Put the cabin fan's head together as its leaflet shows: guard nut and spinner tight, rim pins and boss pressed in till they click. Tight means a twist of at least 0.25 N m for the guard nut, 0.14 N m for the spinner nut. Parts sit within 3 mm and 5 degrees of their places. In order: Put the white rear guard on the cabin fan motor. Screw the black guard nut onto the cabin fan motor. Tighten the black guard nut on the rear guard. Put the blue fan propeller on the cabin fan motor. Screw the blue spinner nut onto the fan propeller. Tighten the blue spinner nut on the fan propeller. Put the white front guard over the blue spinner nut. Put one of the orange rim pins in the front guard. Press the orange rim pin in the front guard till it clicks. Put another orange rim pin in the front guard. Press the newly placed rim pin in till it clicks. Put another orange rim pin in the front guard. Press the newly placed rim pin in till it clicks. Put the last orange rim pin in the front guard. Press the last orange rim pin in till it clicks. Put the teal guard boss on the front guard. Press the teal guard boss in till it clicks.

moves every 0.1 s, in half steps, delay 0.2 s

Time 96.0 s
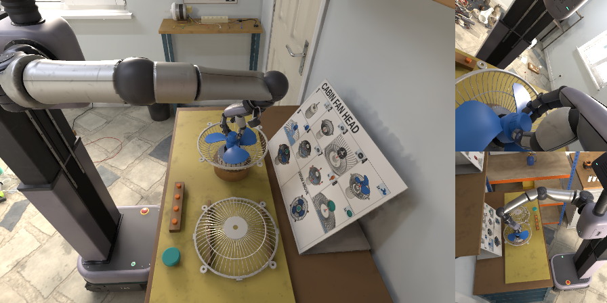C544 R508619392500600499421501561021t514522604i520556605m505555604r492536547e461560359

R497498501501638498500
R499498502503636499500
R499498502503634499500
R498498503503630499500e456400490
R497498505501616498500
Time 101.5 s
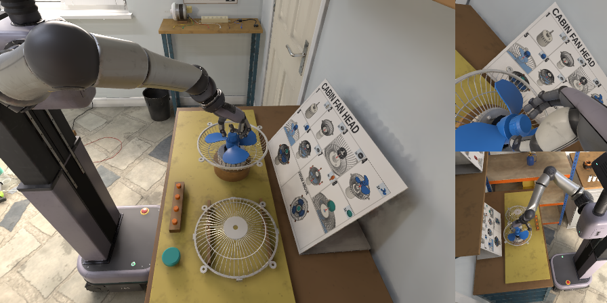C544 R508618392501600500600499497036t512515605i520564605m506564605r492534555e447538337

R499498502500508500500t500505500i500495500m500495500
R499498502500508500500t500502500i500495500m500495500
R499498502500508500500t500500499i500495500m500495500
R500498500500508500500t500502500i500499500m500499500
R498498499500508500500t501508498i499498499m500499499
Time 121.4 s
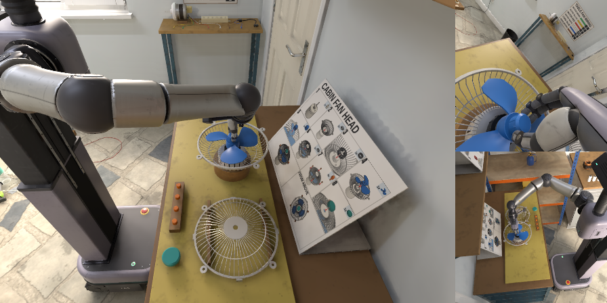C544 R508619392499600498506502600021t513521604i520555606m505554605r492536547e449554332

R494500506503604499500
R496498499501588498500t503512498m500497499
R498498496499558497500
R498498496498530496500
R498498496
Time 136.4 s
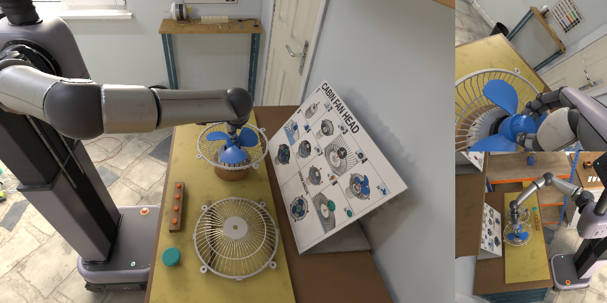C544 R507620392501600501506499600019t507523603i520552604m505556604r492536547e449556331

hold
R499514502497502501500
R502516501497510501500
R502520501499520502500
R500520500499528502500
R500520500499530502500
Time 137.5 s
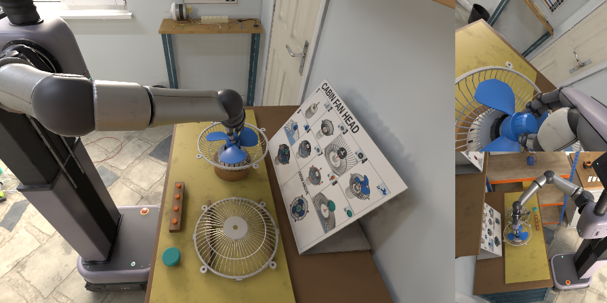C544 R507622392501600501529499596017t504524602i520553604m505555604r492536547e446552329

hold
hold
R502510501499498502500t507515496i499493498m500493498
R502518501498496503500t501500500i500499500m500499500
R502514501t500498500i500502500m500501500
R500506500499500502500t500498500i500503500m500503500
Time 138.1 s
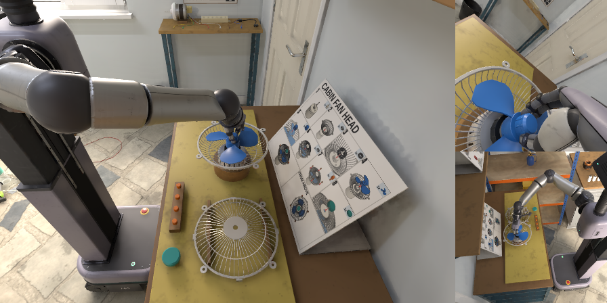C544 R507622392501600501533499594017t503524602i520552604m505555604r492536547e446551329

R499490497499502502500t501498500i500505501m500505501
R499476497499504502500t503492500i500511501m500510501r500499502
R500474500t506491501i500513501m500511501r500499504
Rt507493502m500506501r500498505
Rt506497502i500504501r500499505
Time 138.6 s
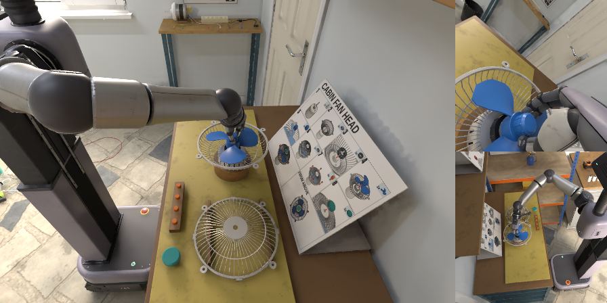C544 R507621392500600500533500594026t504520603i520557604m505560604r492536547e446551329

Rt504499501r500499504
R499498502t503500500r500500503
hold
Rr500500501
hold
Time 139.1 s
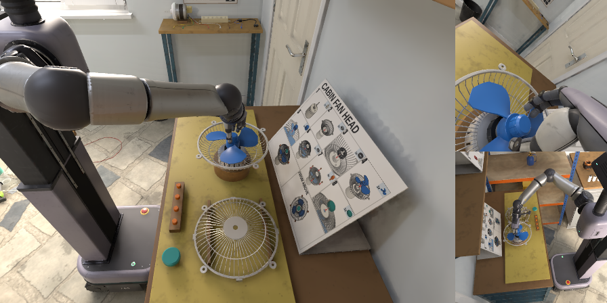C544 R507618392500600500534500594041t512513604i520566606m505566605r492534555e445549329

R499496502
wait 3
R499502502
R499506502
hold
hold
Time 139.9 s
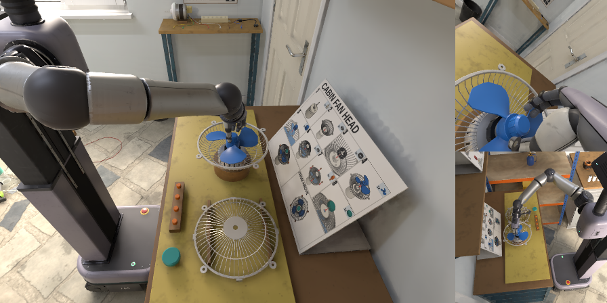C544 R507618392500600500534500594041t512513604i520566606m505566605r492534555e445549329

R498500503
R498500503
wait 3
Rt500505501i500494500m500495500
hold
Rt500505500i500494500m500495500
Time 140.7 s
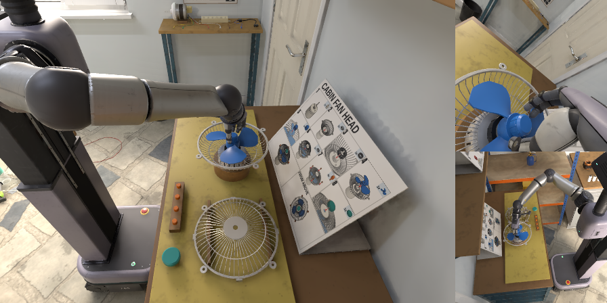C544 R507619392500600500534500594040t512513604i520566606m505566605r492534555e445550329

Rt500505500i500494500m500495500
Rt500506500i500494500m500495500
Ri500494500m500495500
Rt500505500i500493500m500495500
Rt500507498i499495499m500497499
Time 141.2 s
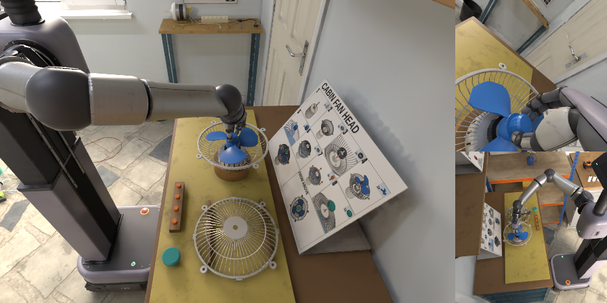C544 R507619392500600500534500594024t513520605i520556606m505558606r492534555e445550329

Rt502520493i498490496m500491496r500500498
Rt503531487i497485494m500486493
Rt504533485i497483493m499485493r500500497
Ri497482493m499484493
Rr500500498
Ri498481493r500500498
Rr500500498
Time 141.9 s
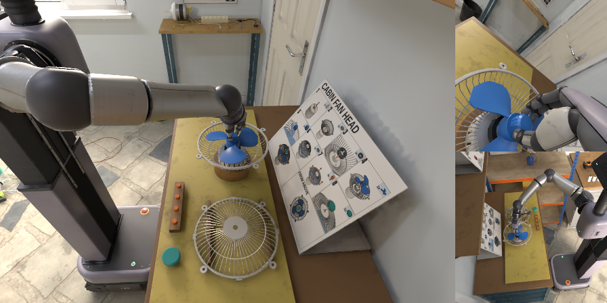C544 R507619392500600500534500594019t513524604i519555606m504556605r492534551e445550329

hold
Rr500500498
R499498502500502500500
R499504502500510500500
R499510502498520499500t503531486r500501499
R499514502498528499500
R499520502500530500500
R500524500
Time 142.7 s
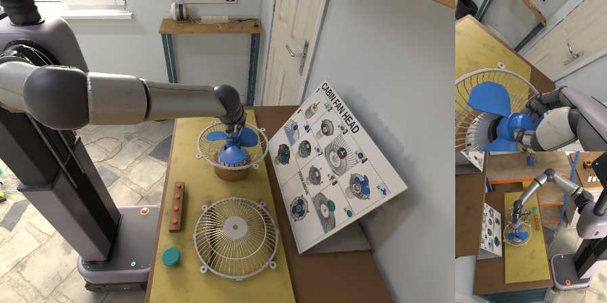C544 R507619392500600500539500592019t512524604i521554605m504555605r492534549e445549329

R500524500499510502500t507532486i497484494r499501499
hold
hold
hold
R501522498498502503500
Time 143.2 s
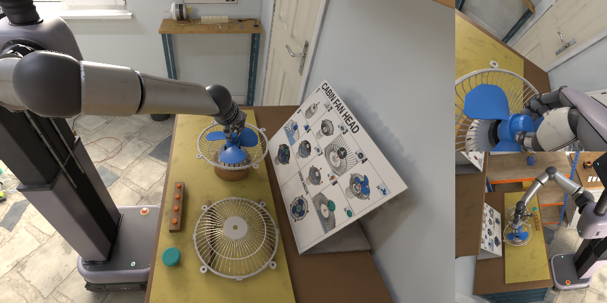C544 R507620392502600501551499586018t509523604i521552605m504555604r491536547e444545330

R503522499498514503500
R501522498498526503500
R501522498499524504500
hold
hold
hold
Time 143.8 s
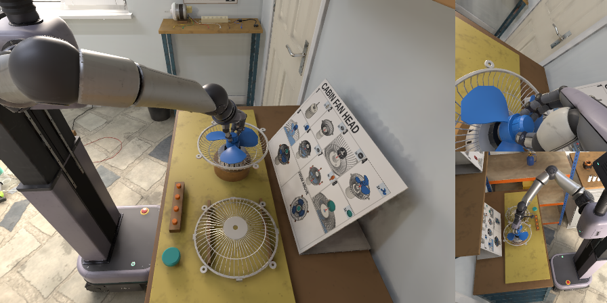C544 R507620392501600500559499580018t507523604i521552605m504555604r491536547e444541332

hold
R503512499499498502500t505518495i498493498m500492498
R501518498t500501500i500500501m500499500
R502516497498498503500t500499500i500502500m500501500
R502510497498500503500t500498500i500503500m500503500
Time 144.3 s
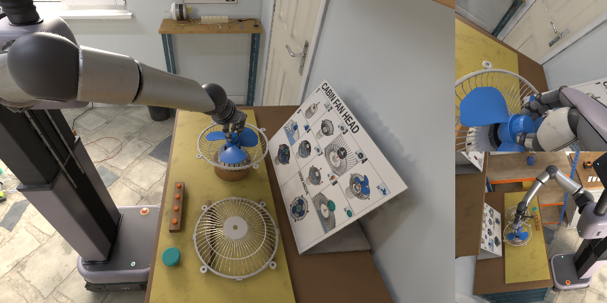C544 R507620392501600501560498580019t507522604i521552605m505555604r491536547e444540332

R501488498499502502500t500496500i500504500m500503500
R498478499t502492500i500510500m500508500r500499502
R499478502500504500500t504492500i500513499m500510500r500499504
Rt504494500i499510499m501506500r500499504
Rt504498500i499504500m501501500r501499505
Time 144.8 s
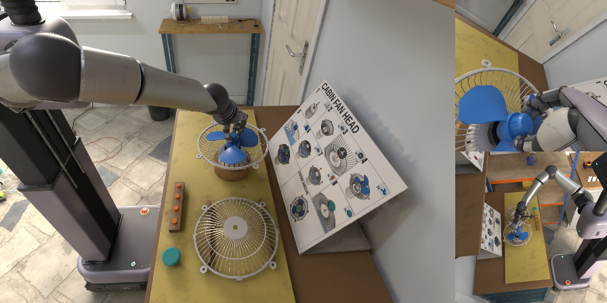C544 R507619392500600500561500580032t508516604i521559605m505562605r491535548e444540332

Rm501499501r501499504
Rr500500504
R497500501r500500502
R497502501
R499504502
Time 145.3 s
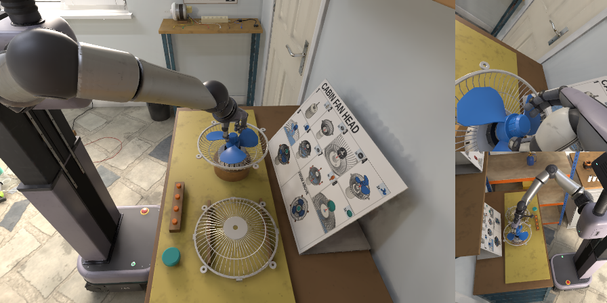C544 R507618392500600500562500579040t512513604i520566605m506566605r492534555e443539332

hold
hold
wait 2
Rt500505500i500495500m500495499
Rm500495499
Ri500495500m500495500
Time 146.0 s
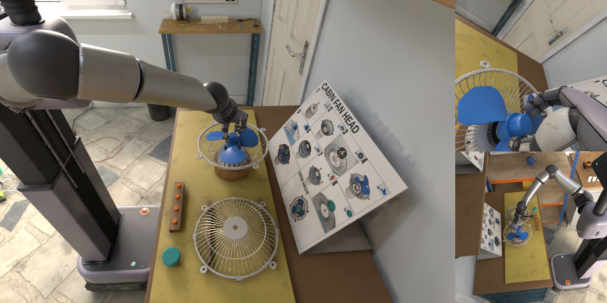C544 R507619392500600500562500579040t512513604i520566605m506566605r492534555e444539332

Rt500504500i500495500m500496500
Ri500495500m500496500
Rt500503500i500495500m500495500
Rt500503500i500495500m500496500
Rt500503500i499500500m500501500
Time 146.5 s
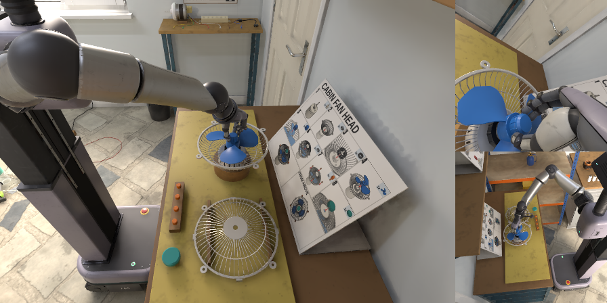C544 R507619392500600500562500579026t512519604i520557605m506558605r492534555e444539332

Rt500499500i499499500m500499500
Rt501512497i499494498m499494498r500500499
Rt502523492i498486496m499487495r500500497
Rt504531487i498482494m499484493
hold
Rt505530487m500484493r500500498
Rr500500498
Rm499484493r500500498
Ri496483494r500500498
hold
R499502502498504499500r500501498
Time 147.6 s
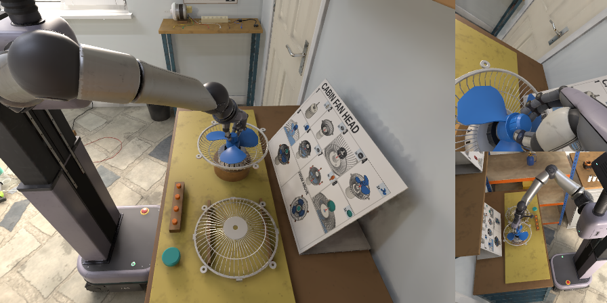C544 R508619392500600500561500579020t512523604i521555605m506556605r492534551e444539332

R499508502500514500500
R499514502500522500500
R499518502499526502500
R499522502499522502500r500501499
R500522500499514502500
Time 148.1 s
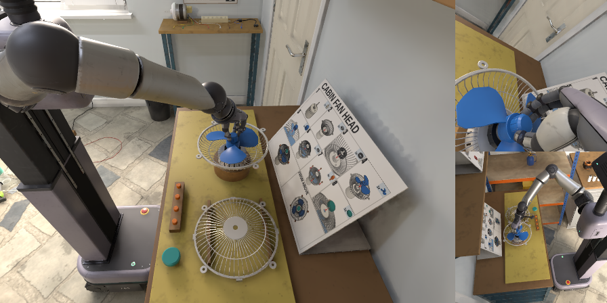C544 R507619392501600501566499575020t510523604i519555605m504555605r492535548e444537334

Rt509531487
hold
R499520497498502503500
hold
hold
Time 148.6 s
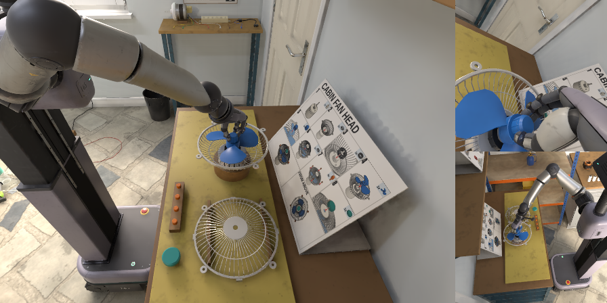C544 R507620392501600501573498568020t510522604i519553605m504555604r492536547e444532339

hold
R499520497499506502500
R498520499499514502500
R498522499498520503500
R498520499498524503500t509532487i499486495m500486495
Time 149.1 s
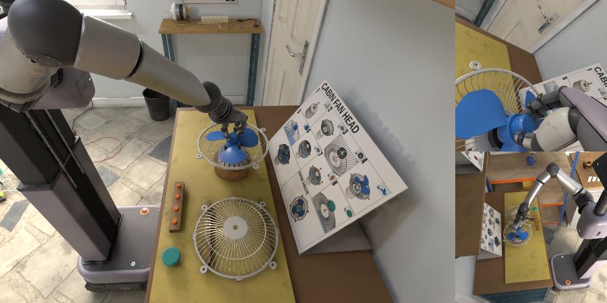C544 R507620392501600501574499567020t510522604i519553605m504555604r492536547e444531341

R498516499499522502500
R498518499499514502500
Ri497485494
hold
hold
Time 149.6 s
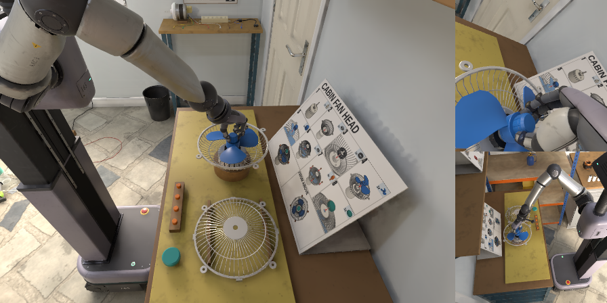C544 R508621392502600500583499556018t509523603i521553605m504554604r492536547e445524352

R500508500499498502500t506516496i498492498m500493498
R497514501499496502500t500501500i500500501m500500501
R497512501501498503500t500499500i500501500m500501500
R497502501t500498500i500502500m500503500
R496486502498502503500t500497500i500504500m500504500
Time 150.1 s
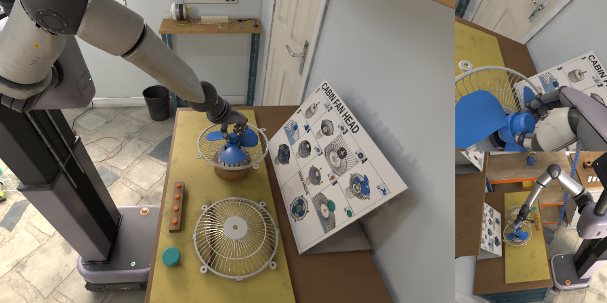C544 R508621392502600500582499557020t509522604i521554605m505555605r492536547e445524352

R496474502499504502500t501493500i500509500m500509500r500499502
R498474503t503492500i500511500m500509500r500499504
Rt503494501i499508500m501506500r500499504
Rr500499505
Rr500499504
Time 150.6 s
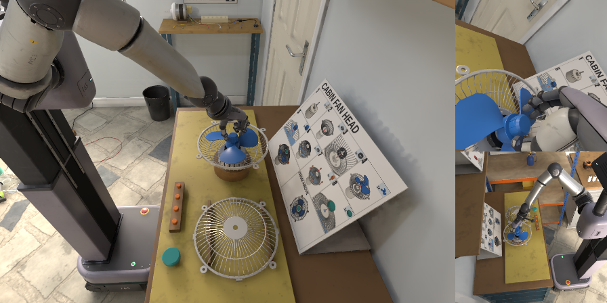C544 R507618392500600500583500555037t510514604i521564605m505564605r492535550e443522352

Rt501500500
Rr500500502
hold
R497500501500498500500t501504500i500499500m500499500
R499500502500496500500t501509499i499496500m500496499r500500499
R500502500500492500500t501504500i500498500m500498500r499500500
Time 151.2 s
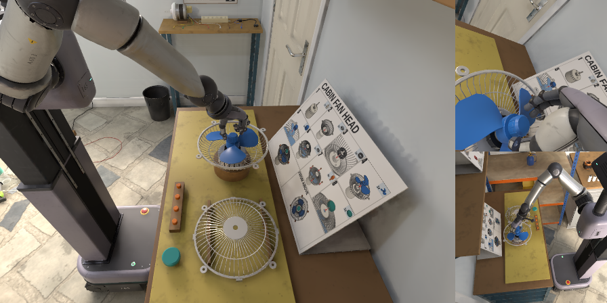C544 R507618392500600500583500555040t512513604i520566605m505565605r492534555e443522351

R500502500500492500500t500499500m500500501r500500501
R498504503499470502500m500502501r500500501
R496504507499432502500e508596392
R499502502500396500500e512640378
R503498492501378498500
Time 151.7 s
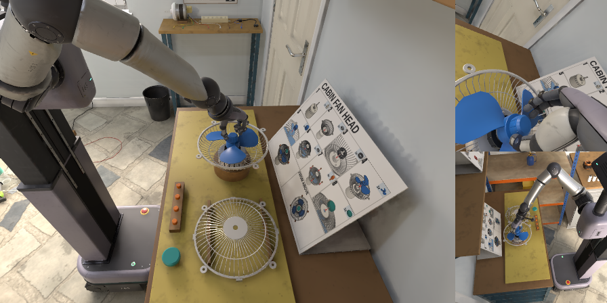C544 R507619392499600500576501565036t513516604i520564605m505564606r492534556e443525347

R502496489501370498500
R499496497503368499500
R498498503503366499500
R497500505502366501500
R498500503502366501500
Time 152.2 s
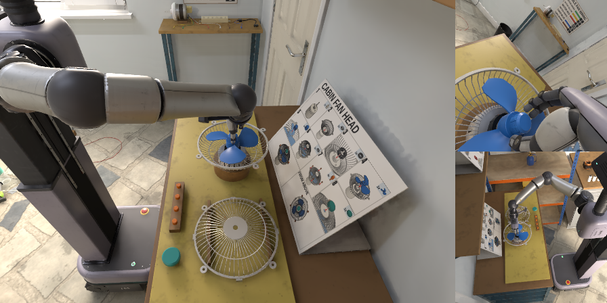C544 R508619391500600499493501600037t513515604i520564605m505564606r492534556e449552333

R496500502500366500500
R495500504500366500500
R495500504498366499500
R497498505497386501500
R498496503497428501500
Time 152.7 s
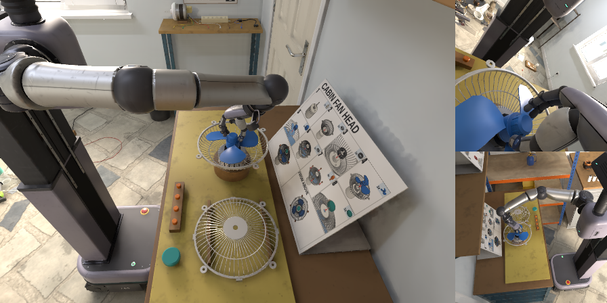C544 R508619391501600501412500547037t513515604i520564605m505564606r492534556e461562356

hold
hold
hold
hold
R498498503498502499500t500505500i500495500m500495500
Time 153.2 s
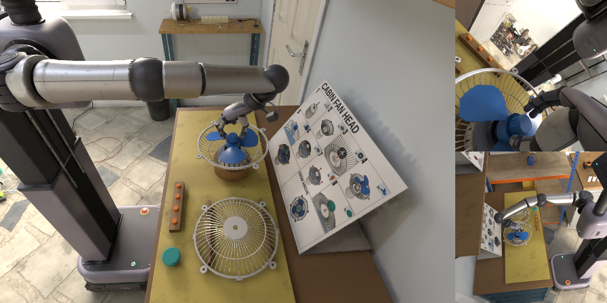C544 R508619391500600501400500507037t513515604i520564605m505564606r492534556e463564370

R498498503498504499500
R497498501500508500500m500494500
R497498501500508500500t500504500i500495500m500494500
R497498501500508500500t500504500i500495500m500494500
R499498502500508500500t500501500m500494500
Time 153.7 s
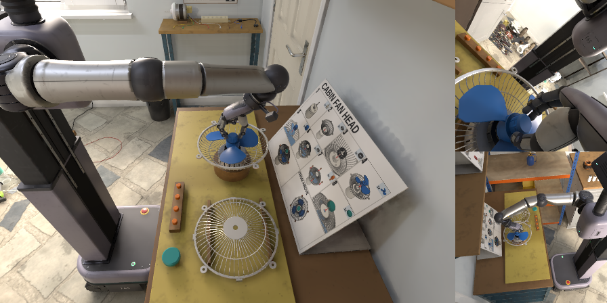C544 R508619392500600500401500510027t513519604i520559605m505559606r492534556e463564370

R499498502500508500500i499500500m500499499
R499498502500508500500t501513497i499494498m499493497r500500499
R499498502500508500500t503525491i498489496m499488494r500500497
R499498502500508500500t504533486i498484494m499484492
hold
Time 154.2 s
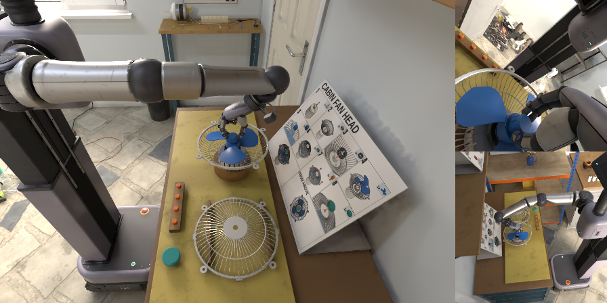C544 R508619392500600500401500516022t512521604i520556605m505556605r492534555e463564369

Ri498484495m499483493r500500498
Rt503527489i498485495m500484493r500500498
Rt502521493i499489497m500487495r500500498
R498496503t503525491i498487496m500486494r500500498
Rt502522493i498489497m499487495r500500498
Rt502522492r500500498
R498500503498508499500r500501498
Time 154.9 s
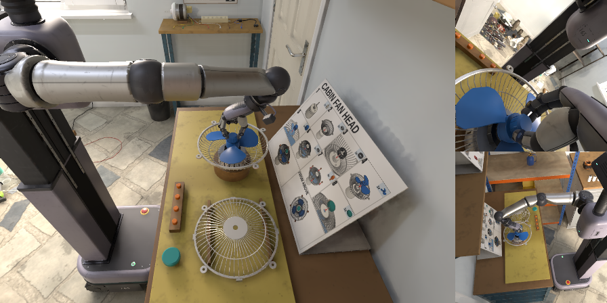C544 R508619391499600500402499519020t513523604i520555605m505556605r492534550e463564368

R498506503498522499500
R498512503500534500500t502523491i499488496
R499516502500542500500t503527489i499486495m500485493r500501499
R499522502500536500500t505530488i498486495m500483493
R499524502t506531487i497486495m500483493r500501499
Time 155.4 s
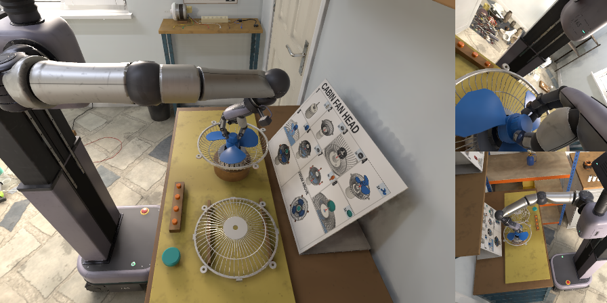C544 R507620391500600500405500532020t511522604i520554605m505556605r492535548e462564366

hold
Rm499484493
hold
Rt507531486
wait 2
R501506503500498500500t503517495i499494498m500492497
R501510503t499500500i500499500m500499500
R501508503t500499500i500501500m500501500
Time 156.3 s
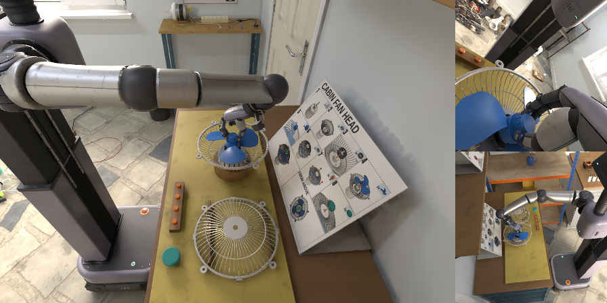C544 R507621391500600501410500543018t511523604i520552604m505554604r492536547e462564361

R501500503t500497500i500503500m500502500
R501482503497502501500t500497500i500504500m500503500
R501470503t500493500i500508500m500508500r500499502
R499474502500502500500t501493500i499511500m500510500r500499504
Rt502495500m500507500r500499504
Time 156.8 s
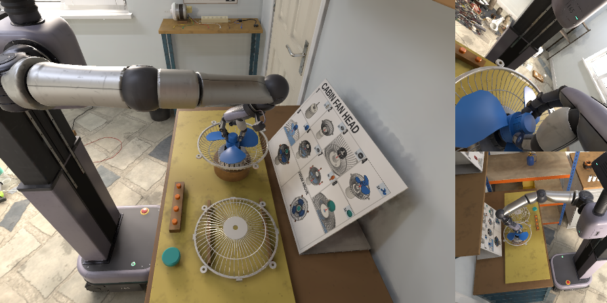C544 R508621392500600500410500543025t510519604i520556605m505558605r492536547e462564361

R497494501i500504500r500499505
Rr500499504
Ri500499501r500499504
hold
hold
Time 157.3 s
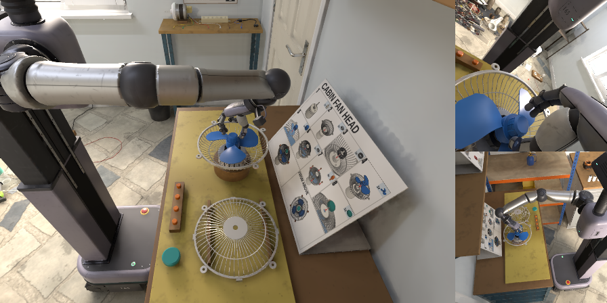C544 R508617392500600501410500544041t512513604i520566605m505566605r492534553e462562361

R497504501
R497510501
hold
hold
R498500503
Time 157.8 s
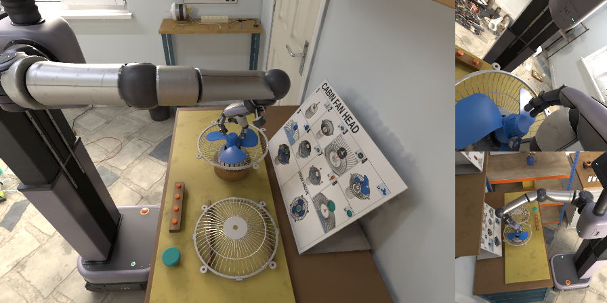C544 R508618391500600501410500544041t512513604i520565606m505566605r492534555e462562361

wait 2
Rt500504501i500495500m500496501
Rt500505501
Ri500494499m500495500
Rt500505500i500494500m500494500
Rt500505500i500495500m500494500
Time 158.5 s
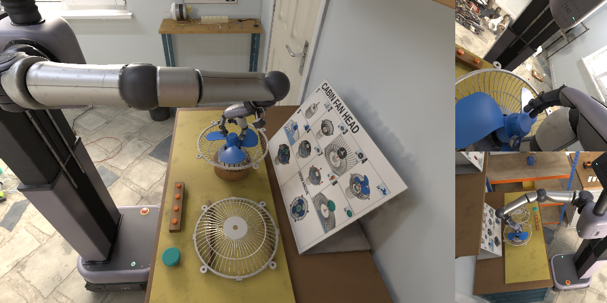C544 R508619392500600501410500544035t512515605i520562606m505564606r492534555e462563361

Rt500505500i500496500m500495500
Rt500505500i500499500m500494500
Rt500501500m500496500
Rt501513496i499493498m500494497r500500499
Rt503524491i499487496m499489494r500500497
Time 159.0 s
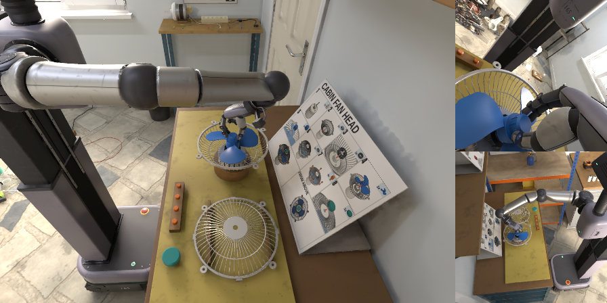C544 R508619392500600501410500544023t512521605i520557606m505556606r492534555e462563361

Rt503525491
Ri499487496m499488495
Rt502523492i498487496r500500498
Rr500500498
Rt502524491r500500498
hold
R497498501500502500500t503525490i498487496m501488495r500500498
R497504501500514500500t503526490
R497510501498528499500i497486496m500487495r500501498
